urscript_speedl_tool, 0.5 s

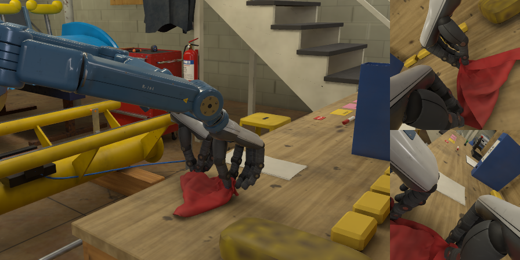R 103 435 1019, 1 100 2, 79 -2 61, 0, tips 22 47 175, 30 67 177, 5 66 176, -17 70 173, -39 72 155. L 7 450 1135, 2 100 -2, -92 2 40, 0, tips 19 -53 179, 28 -70 178, 6 -70 178, -17 -70 172, -39 -73 156. Camera 1345, 0 28 96, 100 1 0

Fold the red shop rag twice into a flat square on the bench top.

speedl(in_tool([-0.001, -0.008, -0.039, 0.00, -0.01, -0.03]), a=5) # right
rq_move(255) # right
set_thumb([0.000, 0.000, 0.000]) # right
set_index([0.000, 0.000, 0.000]) # right
set_middle([0.000, 0.000, 0.000]) # right
set_ring([0.000, 0.000, 0.000]) # right
set_little([0.000, 0.000, 0.000]) # right
speedl(in_tool([0.016, 0.011, -0.042, 0.00, 0.00, -0.02]), a=5) # left
rq_move(255) # left
set_thumb([0.000, 0.000, 0.000]) # left
set_index([0.000, 0.000, 0.000]) # left
set_middle([0.000, 0.000, 0.000]) # left
set_ring([0.000, 0.000, 0.000]) # left
set_little([0.000, 0.000, 0.000]) # left
